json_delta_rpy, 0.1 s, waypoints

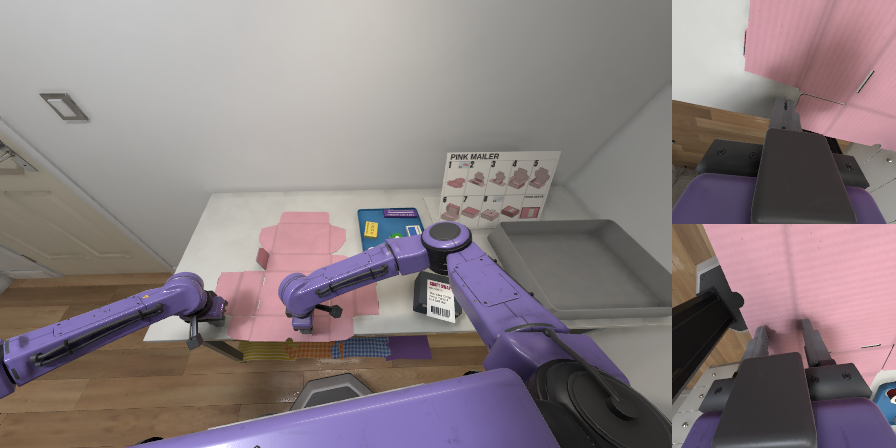R 340 39 24, 1 0 -100, 99 -17 0, 50. L 381 297 29, 0 0 -100, -7 -100 0, 2. Base. Head -9 50. Camera 124 -11 727, 63 -10 -77, -16 -99 0

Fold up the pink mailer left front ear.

{"right": {"position": {"x": 0.4, "y": -0.4, "z": -1.3}, "rotation": {"roll": 0.1, "pitch": 0.4, "yaw": 0.0}}, "left": {"position": {"x": -5.7, "y": 3.1, "z": -9.7}, "rotation": {"roll": 0.0, "pitch": 0.1, "yaw": 0.3}, "grip": 0.07}}
